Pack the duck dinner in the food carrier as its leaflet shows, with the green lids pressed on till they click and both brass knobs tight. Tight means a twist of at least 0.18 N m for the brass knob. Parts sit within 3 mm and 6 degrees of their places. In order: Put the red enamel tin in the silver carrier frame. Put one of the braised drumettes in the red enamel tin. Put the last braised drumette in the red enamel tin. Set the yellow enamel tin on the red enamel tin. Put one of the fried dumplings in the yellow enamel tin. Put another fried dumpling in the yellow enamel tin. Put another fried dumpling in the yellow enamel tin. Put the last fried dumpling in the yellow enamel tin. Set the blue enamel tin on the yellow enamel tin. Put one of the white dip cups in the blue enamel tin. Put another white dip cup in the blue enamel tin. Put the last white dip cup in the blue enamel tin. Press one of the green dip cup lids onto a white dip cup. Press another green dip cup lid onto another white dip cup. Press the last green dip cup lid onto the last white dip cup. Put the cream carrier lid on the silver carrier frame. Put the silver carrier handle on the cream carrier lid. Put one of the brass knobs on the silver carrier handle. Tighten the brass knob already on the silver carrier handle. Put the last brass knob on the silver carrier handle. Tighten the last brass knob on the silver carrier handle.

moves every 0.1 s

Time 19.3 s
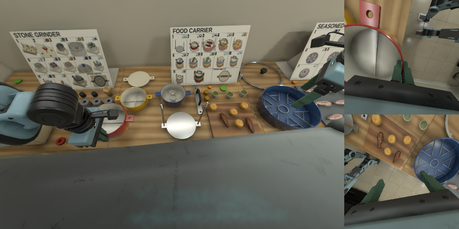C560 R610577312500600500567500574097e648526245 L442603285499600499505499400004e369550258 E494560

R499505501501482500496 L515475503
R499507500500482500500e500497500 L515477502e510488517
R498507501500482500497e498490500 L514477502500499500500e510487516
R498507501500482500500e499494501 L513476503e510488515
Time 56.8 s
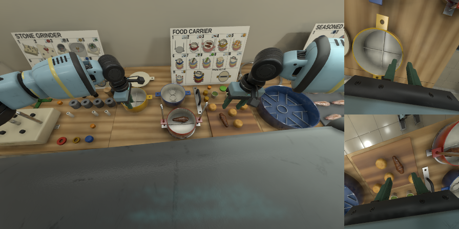C560 R569611323495600498400495499053e633533282 L450621334500600500507500400027e392552285 E494560

R506525501501494501500
R503515501501496500500
R501507500
hold
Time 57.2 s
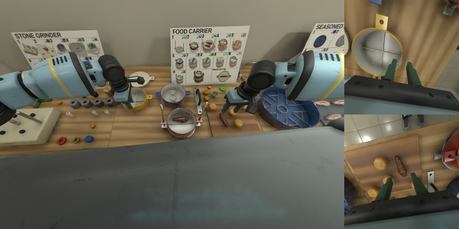C560 R571618323495600499400495492050e633536282 L450621333500600500507500400027e392552285 E494560

hold
hold
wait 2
R500503500500500500503
R499506501500500500496
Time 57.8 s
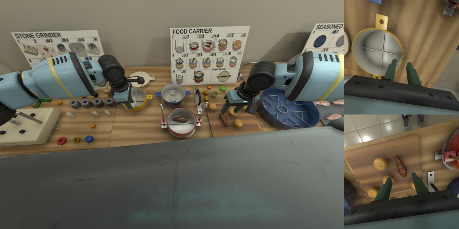C560 R571619323495600499400495492053e633537282 L450621334500600500507500400027e392552285 E494560

R499509501500500500496
R498512500500501501495
R498514500
R499515501
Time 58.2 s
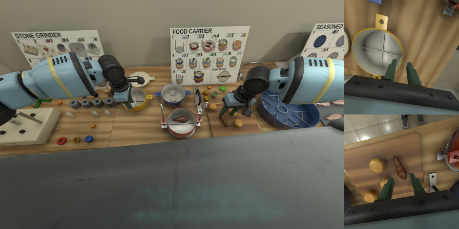C560 R570624323494600499400494493043e632539284 L450621333500600500507500400027e392552285 E494560

R499516500
R498516500e495503506
R498515499
R499513499500500500503
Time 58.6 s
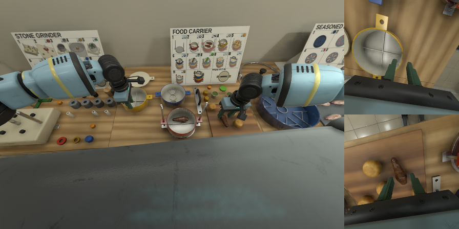C560 R570631323494600499400494493043e630540286 L450621334500600500507500400027e392552285 E494560

R500511499
R499507499500500500496
R499503500
hold
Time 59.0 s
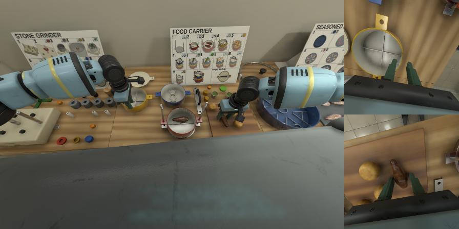C560 R569634323494600499400494493042e629542287 L450621334500600500507500400027e392552285 E494560

R500500500
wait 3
R501500501500500500496
R502499501
R501499500500500500496
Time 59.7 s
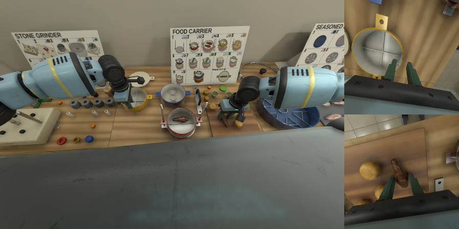C560 R570634323494600499400494493038e630542287 L450621334500600500507500400027e392552285 E494560

R500499500500500500496
R500500500
R500500500500500500496
R500500500500500500496
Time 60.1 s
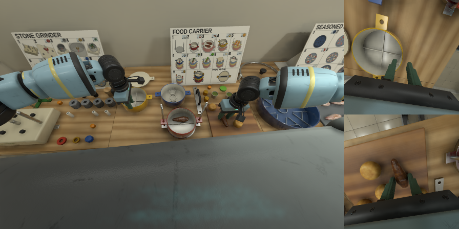C560 R570634323494600499400494493032e630542287 L450621334500600500507500400027e392552285 E494560

hold
R500500500500500500496
hold
R500500500500500500496
R500500500500500500505
R500499500
R501496500
R501489501
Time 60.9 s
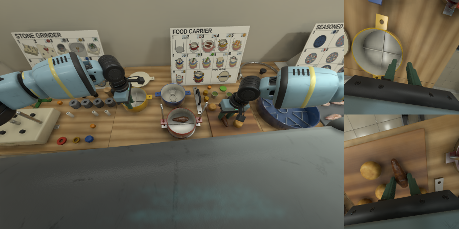C560 R570633323494600499400494493031e630542286 L450621334500600500507500400027e392552285 E494560

R500482501
R499474501
R499468500
R498468499500505500500
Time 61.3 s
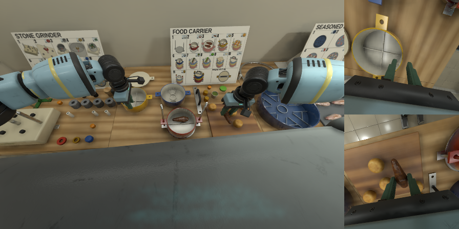C560 R570622323494600499400494493031e632538284 L450621334500600500507500400027e392552285 E494560

R497473498500511500500e503488496
R495477499500515500500
R494479498499516500500
R494478498499517500500
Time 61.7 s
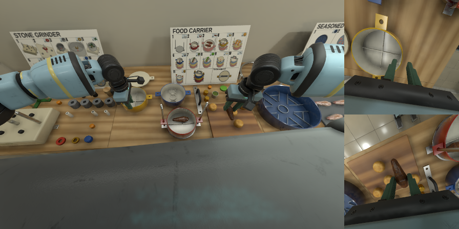C560 R568612322494600500401494510031e633533282 L451620333500600500507500400027e392551284 E494560

R494480497500517500500
R494480497500516500500
R493479497500516500500
R493479498500517500500
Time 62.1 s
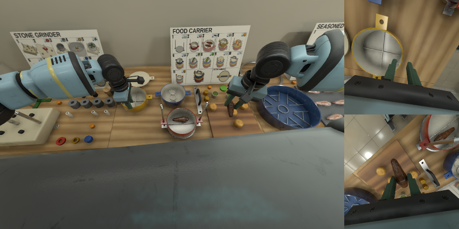C560 R565602321494600501407494537031e633530281 L450620333500600500507500400027e392551285 E494560

R493479498500517500500
R493479497499516500500e497488501
R494479498500516500500
R494479498500516500500
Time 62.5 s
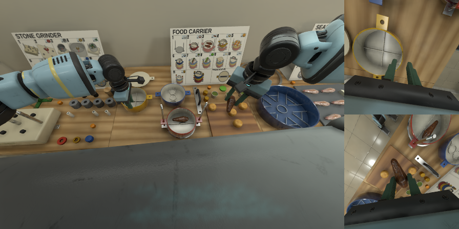C560 R562594321495600503420494559031e632527282 L450621334500600500507500400027e392552285 E494560

R494482497499517500500
R492481498500517500500
R490484498500516500500
R485488496500516500500
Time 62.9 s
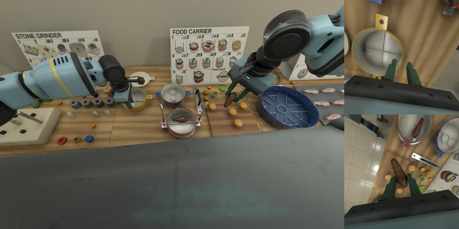C560 R559586319496600504437494577031e630524284 L450621334500600500507500400027e392552285 E494560

R480492495500517500500e487487512
R478495494500517500500
R478496493499516500500
R478496493500516500500
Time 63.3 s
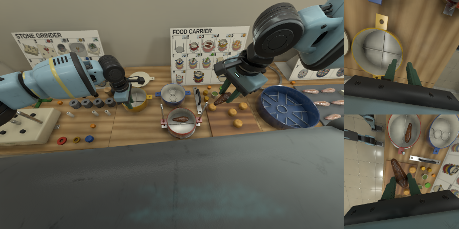C560 R550583317497600505458495591031e624519289 L450621334500600500507500400027e392552285 E494560

R478497494500517500500
R477496493500517501500
R476496493500516501500e480487511
R474497493500515500500
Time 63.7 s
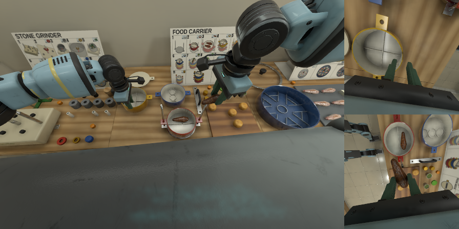C560 R540581313498600506482494598031e616514294 L451620333500600500507500400027e392551285 E494560

R471498493500515500500
R465498494500513500500
R461506494499511500500
R464513493500510500500
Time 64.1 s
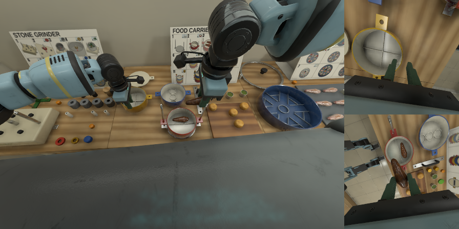C560 R526580310500600505502495600031e601509301 L451619333500600500507500400027e392551284 E494560

R471520493500508501500e468501514
R484532496500504501500
R494542499
R499546500
